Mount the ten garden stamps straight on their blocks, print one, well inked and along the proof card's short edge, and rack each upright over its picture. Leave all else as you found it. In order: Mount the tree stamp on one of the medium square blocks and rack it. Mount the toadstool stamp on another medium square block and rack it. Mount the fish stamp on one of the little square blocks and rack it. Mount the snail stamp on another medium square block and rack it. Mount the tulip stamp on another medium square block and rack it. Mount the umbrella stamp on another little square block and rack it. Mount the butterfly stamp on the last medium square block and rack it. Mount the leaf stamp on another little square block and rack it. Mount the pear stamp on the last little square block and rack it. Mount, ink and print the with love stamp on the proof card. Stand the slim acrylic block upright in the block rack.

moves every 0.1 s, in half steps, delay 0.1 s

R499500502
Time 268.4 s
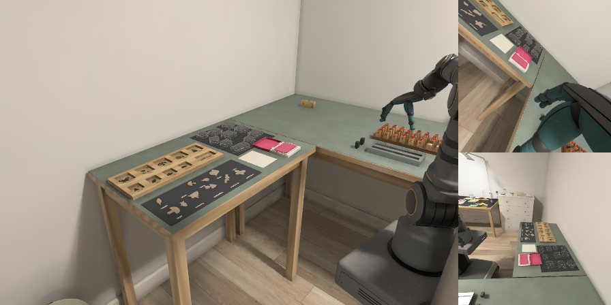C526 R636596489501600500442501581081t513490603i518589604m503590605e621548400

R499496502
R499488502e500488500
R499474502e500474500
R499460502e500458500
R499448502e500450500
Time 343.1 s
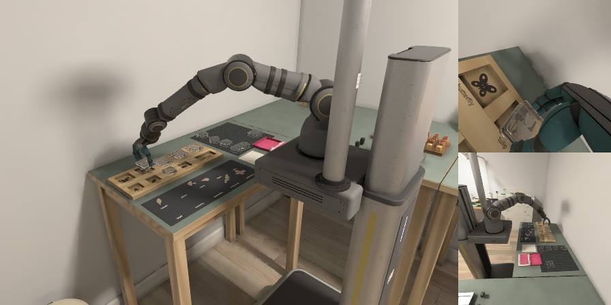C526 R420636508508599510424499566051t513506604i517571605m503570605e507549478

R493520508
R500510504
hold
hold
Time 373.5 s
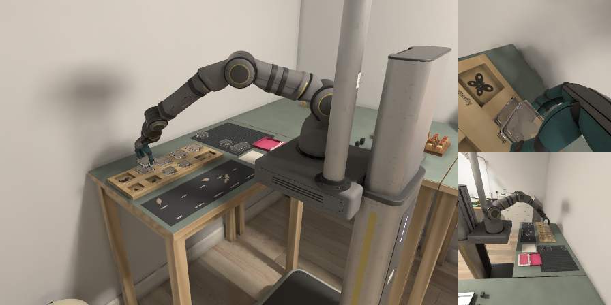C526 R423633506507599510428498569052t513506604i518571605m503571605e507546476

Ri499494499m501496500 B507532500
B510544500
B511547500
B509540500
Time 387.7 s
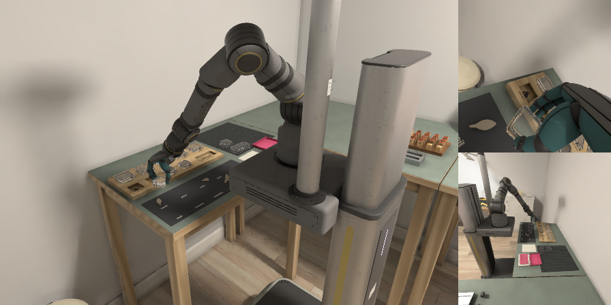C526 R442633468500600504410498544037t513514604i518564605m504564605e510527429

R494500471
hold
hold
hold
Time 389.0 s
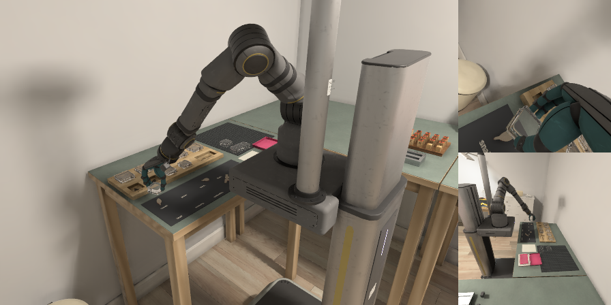C526 R441633460500600504410498543038t513514604i518564605m504564605e511527427

R507550500
R503552502
R502544504
R501532503
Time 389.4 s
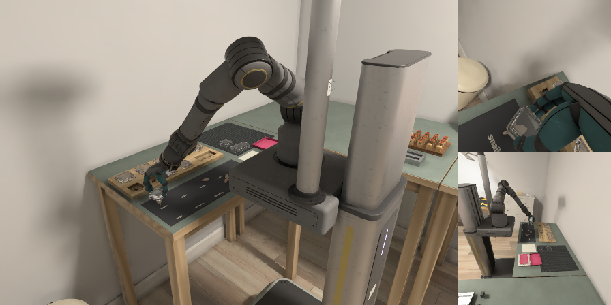C526 R442639460500600504410499543037t513514604i518564605m504564605e509534421

R500518500
R500504500
R502482501504500498500e509488501
R499462509507502495500e513466517
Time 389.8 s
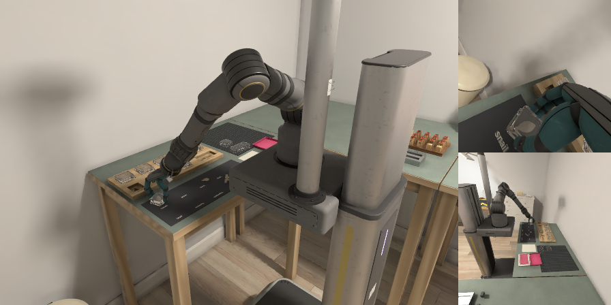C526 R441643460500600504410498543037t513514604i518563605m504564605e508538419

R485446547510512494500e497444558
R466440591513526494500
R448454634511540493500
R441474653511546493500
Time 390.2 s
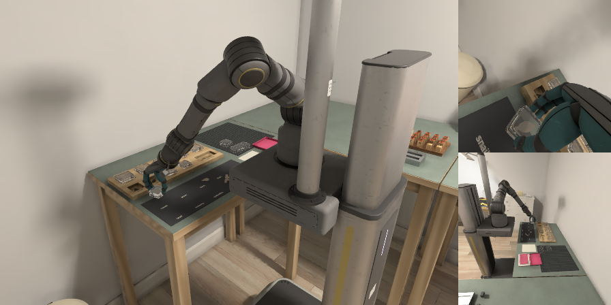C526 R440637465503600508412499547037t513514604i518563605m504564605e508531426

R448498641507542495500
R462518610504532498500
R479528569
R492530534500510500500
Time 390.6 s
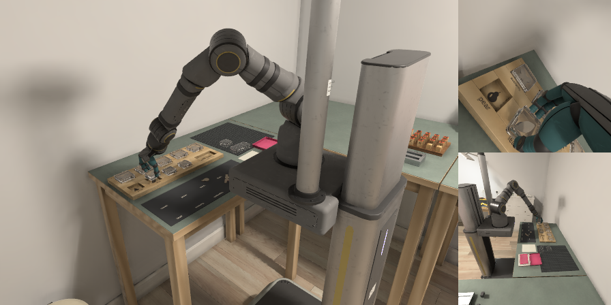C526 R431635487509599512425499566037t513514604i518563605m504564605e498531446

R499520513
hold
hold
hold
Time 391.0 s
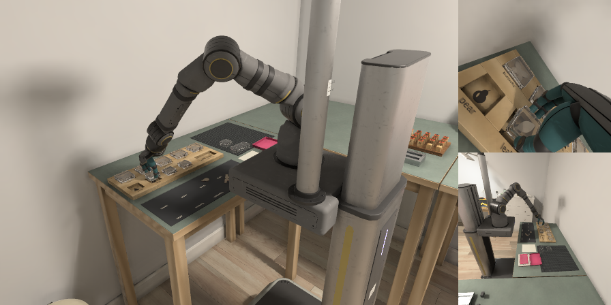C526 R430639491510599512428499570037t513514604i518563605m504564605e495534448

hold
R502500501502500501500
R503502499
R503504499503500499500
R503506499
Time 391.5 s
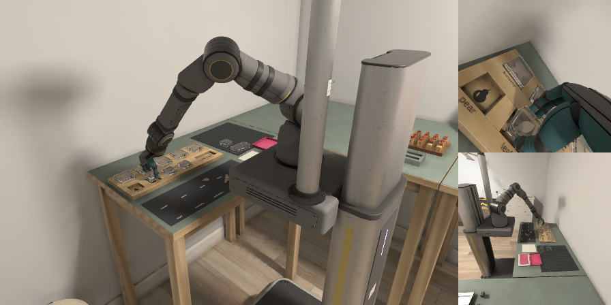C526 R430639491510599512428498570037t513514604i518563605m504564605e495535447

R501508498
R499510497497500501500
R499512502490500510500
R503510506481500517500
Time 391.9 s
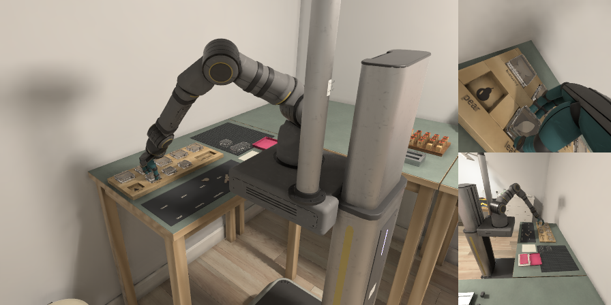C526 R430640491510599513428498569037t513514604i518563605m504564605e495536446

R505508507484498516500
hold
R502500504495500504500
hold
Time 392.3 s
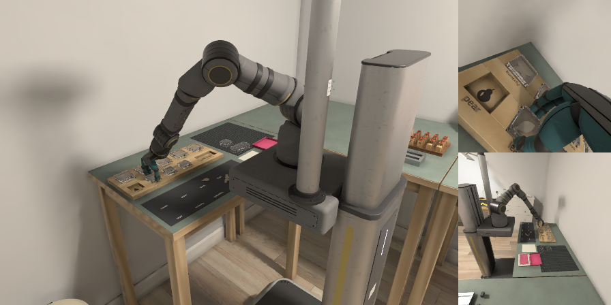C526 R430642491502600505428498569037t513514604i518563605m504564605e494537445

hold
hold
Rt500506500i500496500m500498500
Rt500499500i500499500m500499500
Ri500501500m500501500
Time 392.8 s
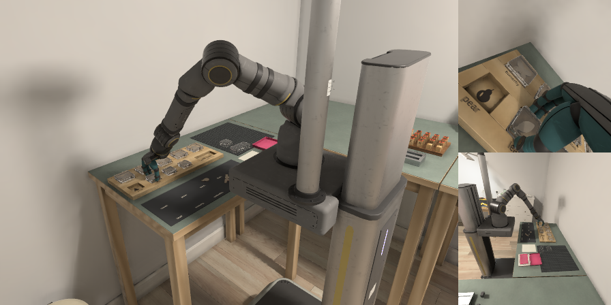C526 R430642491502600504428499570038t513513604i518564605m504564605e494536445

R502500501t500499500i500502500m500502500
Rt500499500i500503500m500503500
Rt500497500i500503500m500503500
Rt500494500i500506500m500505500
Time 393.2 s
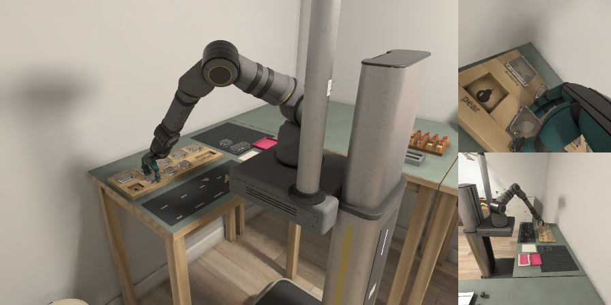C526 R430642491502600504428499570042t513512604i518566606m504566605e494536445

Rt500493500
Rt500494500
Rm500502500
R502490504
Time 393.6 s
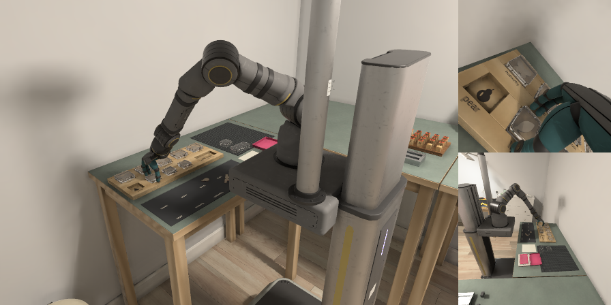C526 R430642491502600504428499570053t513505604i518571606m503570605e494537445

R507474508
R525464528t500502500
R556464563499498502500t500503500
R583472596e513474517
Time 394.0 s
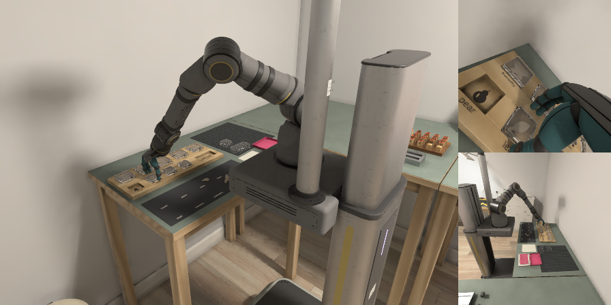C526 R431639492502600504428498570054t513504604i518571606m503571605e496534446

R603482622e505484528
R609488635e496492544
R614492642500498500500e489502556
R614496642
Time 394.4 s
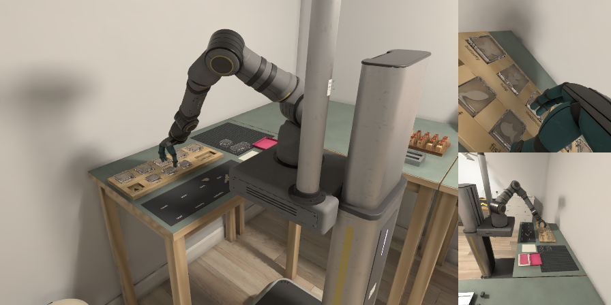C526 R446636509501600504428498569052t513507604i518571606m503571605e497531450

R615500640
R615500640500498500500
R615500640
R617498641
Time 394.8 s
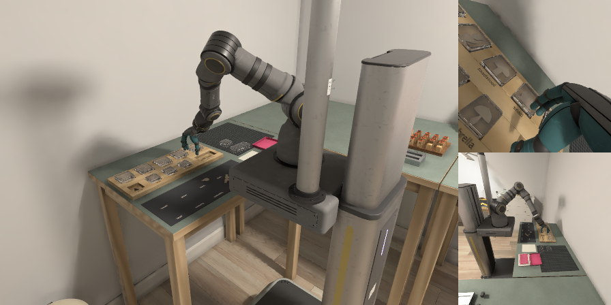C526 R464635532501600504427498568052t513507604i518571606m503571605e495533461

R619498642500498500500
R615500636
R605504626
R585512600
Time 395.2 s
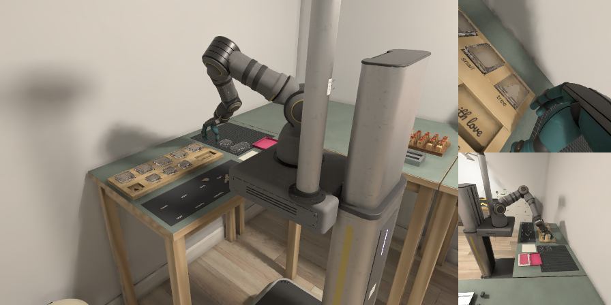C526 R482635554501600504426498567052t513507604i518571606m503571605e495538479

R559522569
R534524538500500500500
R515516518
hold
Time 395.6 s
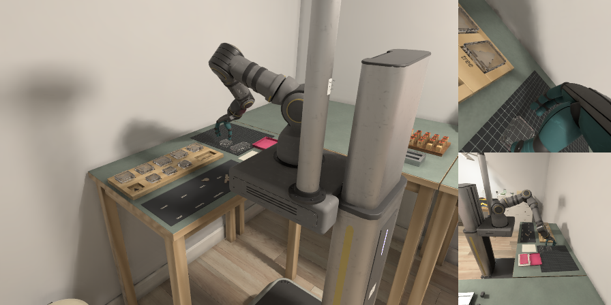C526 R494638568501600503426498567052t513507604i518571606m503571605e498544492

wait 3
R500500500
hold
R499500497
hold
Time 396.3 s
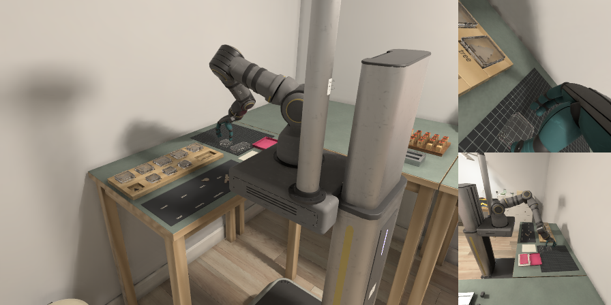C526 R494639568501600504426498567052t513507604i518571606m503571605e499545493

hold
R500500500
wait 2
R503510502
R505520503
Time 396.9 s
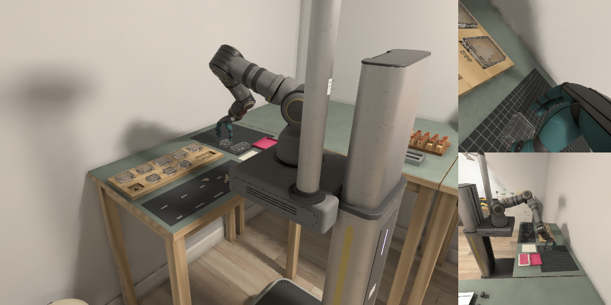C526 R494639568501600504426498567052t513507604i518571606m503571605e498545493

R507526504
R505526503
R504520500
R500512500
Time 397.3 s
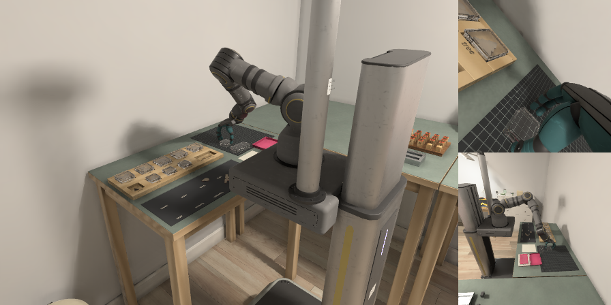C526 R495643569501600503426499567052t513507604i518571606m503571605e498547494

R500506500
hold
hold
hold
Rt500503500i500498500m500497500
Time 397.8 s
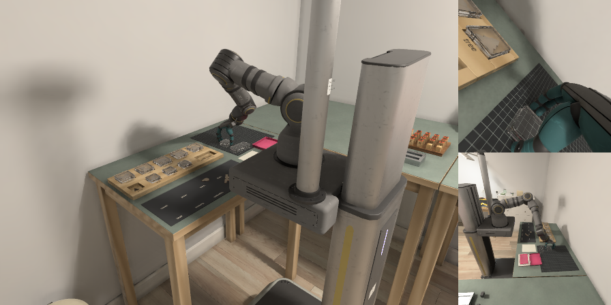C526 R495644568501600504426498567052t513507604i518571606m503571605e498548495

R500498500t500505500i500496500m500495500
Rt500505500m500495500
Rt500505500i500495500m500495500
Rt500504500i500495500m500495500
Rt500504500i500495500m500495500
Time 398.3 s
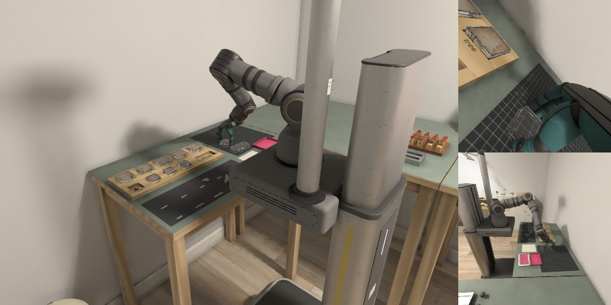C526 R495644568501600504426498567043t513511604i518567606m504566605e498548495

Rt500499500i500494500m500499500
Rt500501500i500499500
Rt500506499i500497499m500498499
Rt500512499i500495499m500496499
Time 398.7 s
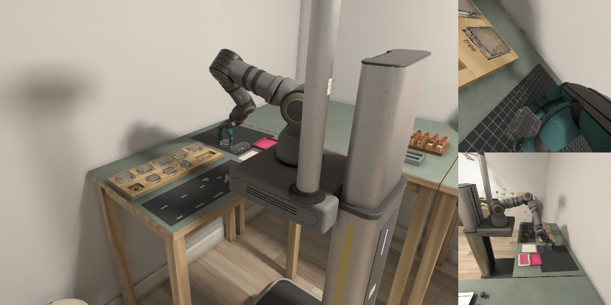C526 R495644568501600504426498567040t513511605i518563606m503564606e498548495

Rt501513498i500494499
Ri500493499m500495499
hold
hold
R500496500
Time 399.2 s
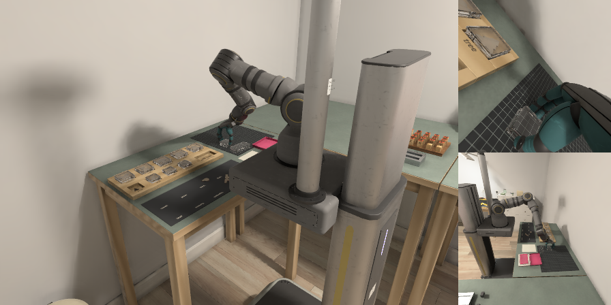C526 R495644568501600504426498567038t513513604i518564605m503564605e498548495

R500482500
R499464495500498500500
R494444466500486500500
R484434431500470500500
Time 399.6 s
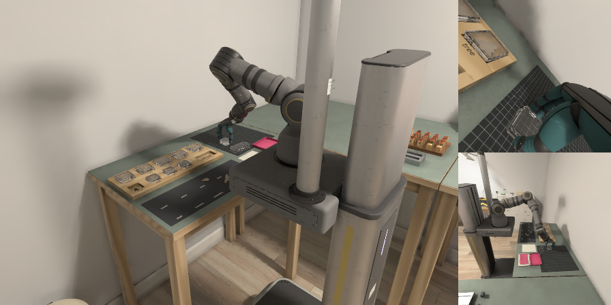C526 R495641568501600504425498567038t513513604i518563605m503564605e498546494

R473444390500452500500
R465464357498438499500e497444429
R461482339498428499500e497452425
R460490329497424501500e499458426
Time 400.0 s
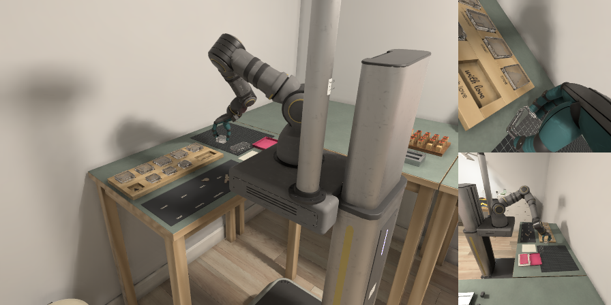C526 R490632548500600504409498541037t513513604i518563605m503564605e498535482

R463496328497424501500
R462498330497424501500
R463500333498424499500
R463500336498424499500e510472427
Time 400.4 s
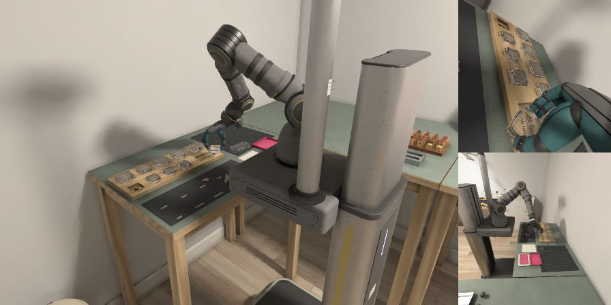C526 R485632524499600504400499505037t513513604i518563605m503564605e499530473

R464500346498430499500
R466502363497438501500
R471502393497452501500
R480502426497466501500
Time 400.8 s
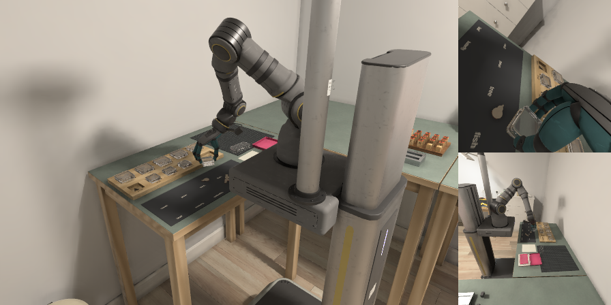C526 R479632501498600503405499468037t513513604i518563605m503564605e501525462

R489500459500480500500
R497500482500490500500
hold
hold
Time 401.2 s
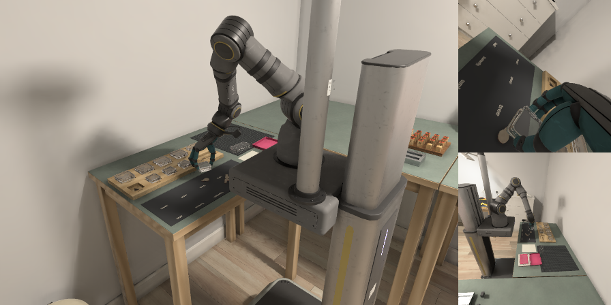C526 R477632494497600503409499458037t513513604i518563605m503564605e502524458

hold
R500518500
R499536502
R499552502
R499554502
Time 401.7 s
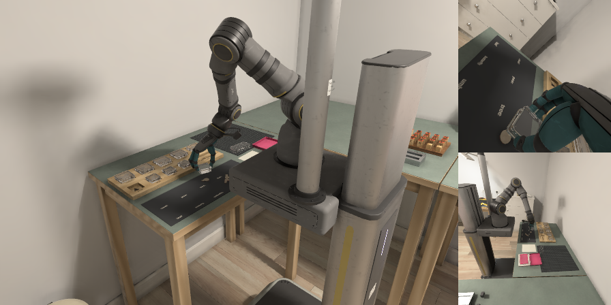C526 R477635493497600503410499457037t513513604i518563605m503564605e500526459

R500546500e469542510
R501536498
hold
R502506501
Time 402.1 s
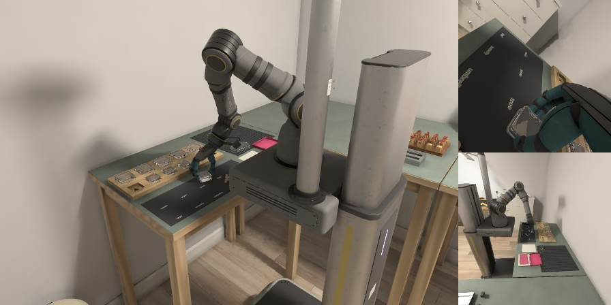C526 R477642493497600502410499457037t513513604i518563605m503564605e495532461

R500484500503500502500
R494466499507504504500
R459446490511524504500
R417436480514548504500
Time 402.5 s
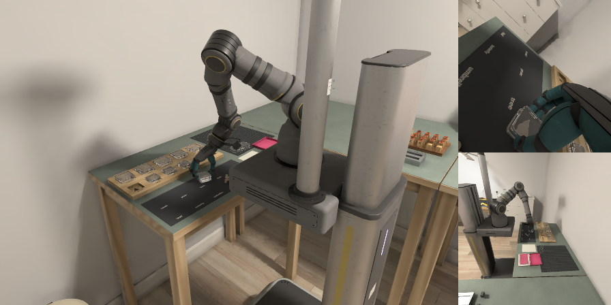C526 R477642493497600504409499458037t513513604i518563605m503564605e496531460

R373448468514574504500
R343466460514592504500
R327484456508604502500
R321494450504608500500
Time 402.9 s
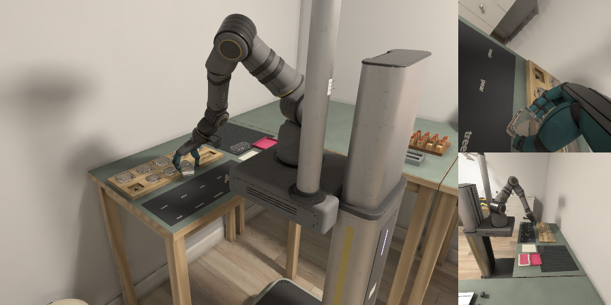C526 R460634490498599513401499489037t513513604i518563605m503564605e504522449

R322500453502608501500t499511499
R327506456501602503500e445568507
R359518465501586503500e437576526
R396528477501564503500e443576531
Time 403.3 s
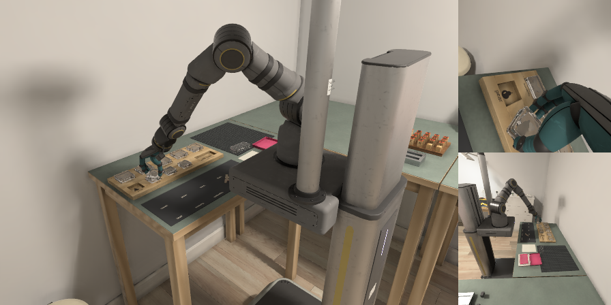C526 R431633482507599514411500546038t513513604i518563605m503564605e500529443

R439530490501538503500e458560520
R471530497
hold
R497510501
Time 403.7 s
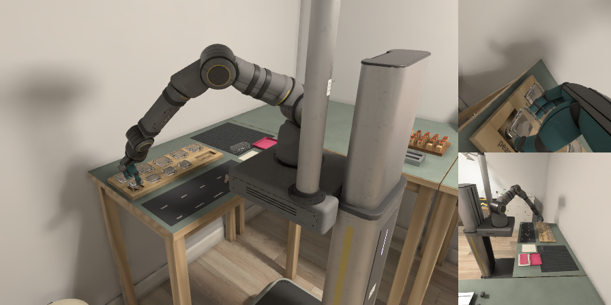C526 R417639478510599512428499569038t512513605i518563605m503564605e492540447

Rt501512498i499493499
hold
hold
hold
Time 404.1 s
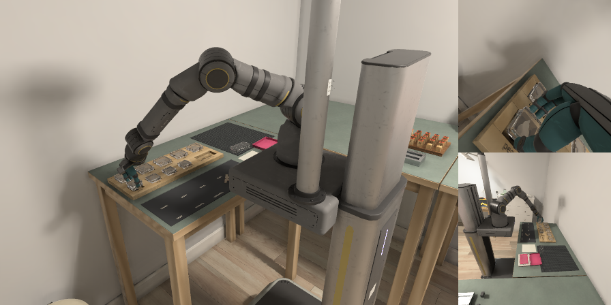C526 R417640478510599512428499569037t512513605i518563605m503564605e492540447

hold
hold
R502498504
hold
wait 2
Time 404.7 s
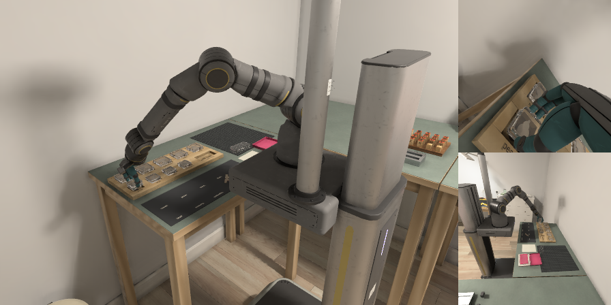C526 R417639479510599512428499569037t512513604i517563605m503564605e492540447

hold
R503498499500502500500
R505498499
R505500499501504498500
R503504499
R499508497
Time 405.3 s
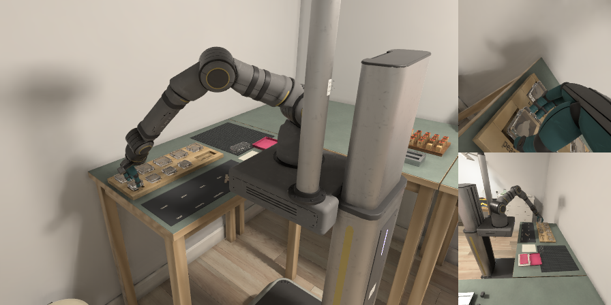C526 R418639478510599512429499570037t512513604i517563605m503564605e492540447

R497510498499500502500
R502512501490500510500
R506510506483498518500t502512498
R508506507484500516500
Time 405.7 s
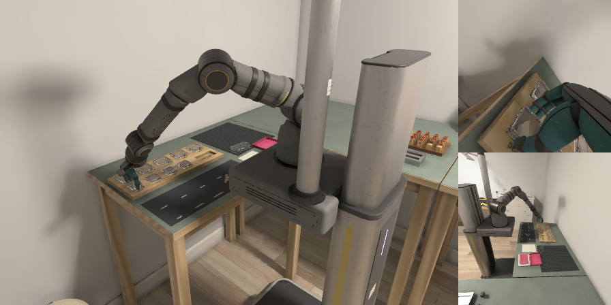C526 R417641478508599510429499570037t512513604i517563605m503564605e492541446

R506502506490500510500
R502500504
hold
hold
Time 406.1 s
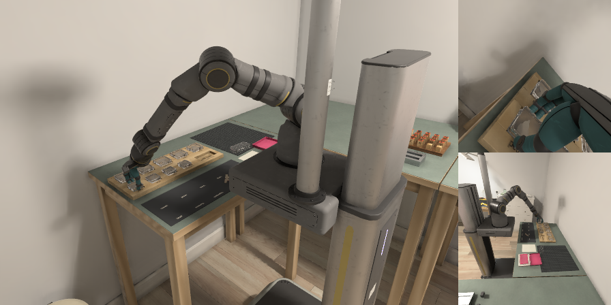C526 R418642478502600504429499570037t514513604i517563605m503564605e492540446

Rt500509499i500494499m500497499
Rt500503500i500498500m500499500
Rt500499500i500501500m500501500
Rt500499500i500501500m500501500
Rt500498500i500502500m500502500
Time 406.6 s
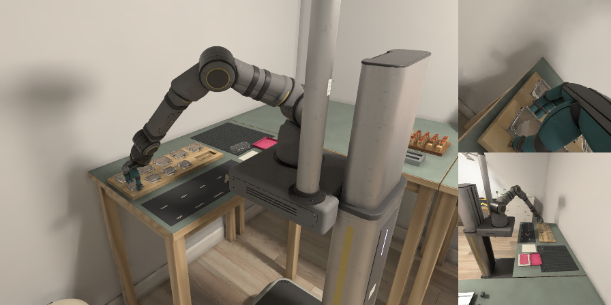C526 R418642478502600504429499570039t514513605i517564606m503564605e492540446

Rt500498500i500502500m500503500
Rt500494500i500506500m500506500
Rt500493500
Rt499494500
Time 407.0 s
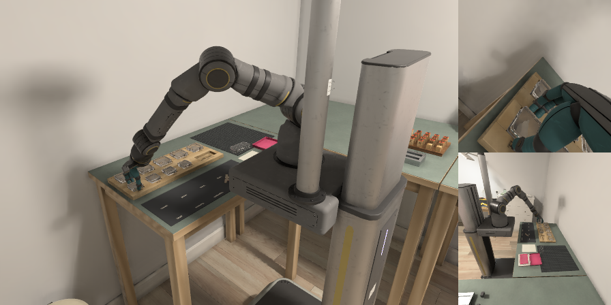C526 R418642478502600504429499570047t513509605i517568606m503569605e492540446

Rt499496500
R502496501t499499500
R506482506t500501500
R515466513t500502500
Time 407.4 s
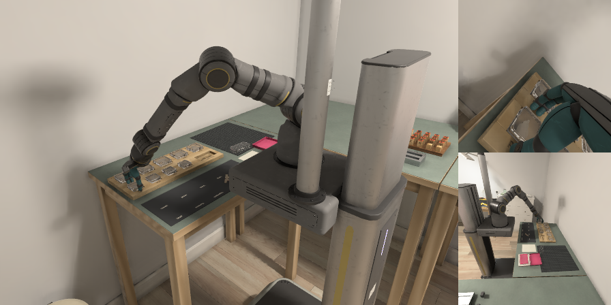C526 R418642478502600504429499570054t513505605i518571606m503571605e492540446

R548460541499500502500t500502500
R585462572499502502500t500502500
R618476600
R636488616
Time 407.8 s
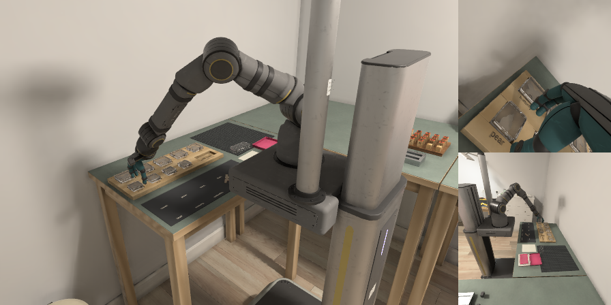C526 R423637483501600504429498570052t513506605i518571606m503571605e496534447

R644500622498504499500e513492477
R648502624e501506487
R648500624500504500500e490512506
R648498624500504500500e482516524
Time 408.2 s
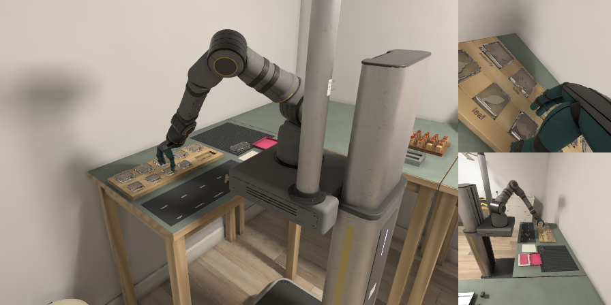C526 R446636502501600503430499571051t513507605i517571606m503571605e499531444

R646498623502504501500e477518544
R644498622500504500500e474522566
R645496625500504500500e473524586
R645496625500504500500e477526604
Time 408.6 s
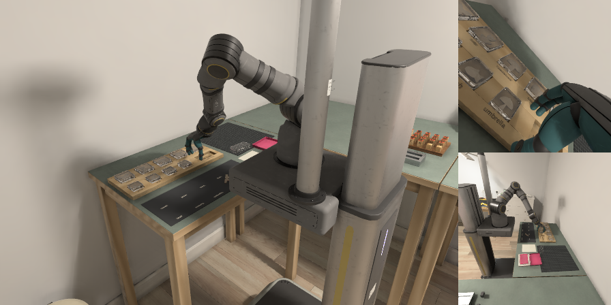C526 R469636521501600503431498573051t513507605i517571606m503571605e495534449

R647496626501504498500
R644500622501504498500
R637504614
R625510600500504500500
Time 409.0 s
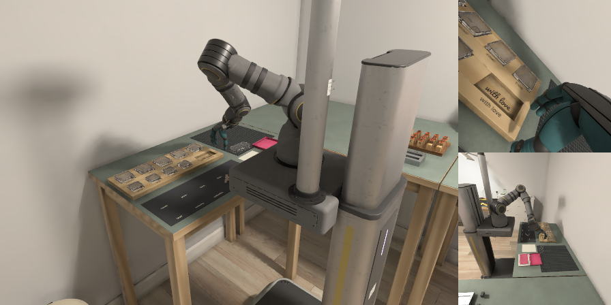C526 R492635542501600503433498574051t513507605i517571606m503571605e492538467

R593518575
R560522548
R530518524
hold
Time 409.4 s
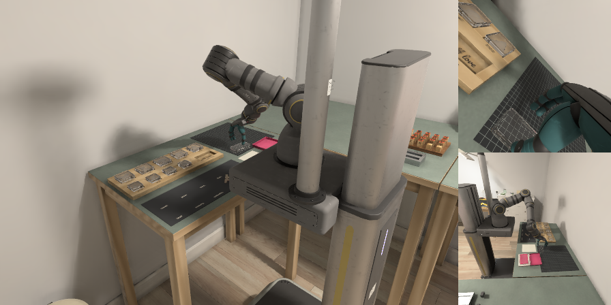C526 R509637555501600503434499575051t513507605i517571606m503571605e494544484

R502504504
hold
hold
R500500500
hold
